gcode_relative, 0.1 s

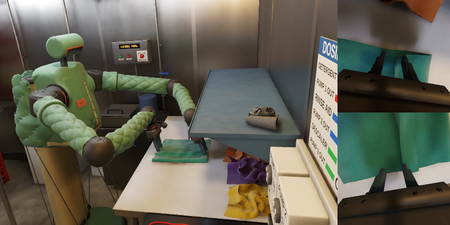R 601 -15 923, 23 1 -97, 3 -100 0, 40. L 862 -9 922, 31 1 -95, 3 -100 0, 40. Base. Camera 1104 -1336 1646, -29 89 -34, 96 28 -8

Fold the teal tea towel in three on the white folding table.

T1 G91 G1 X-0.5 Y7.0 Z1.2
T2 G91 G1 X0.7 Y6.3 Z0.2
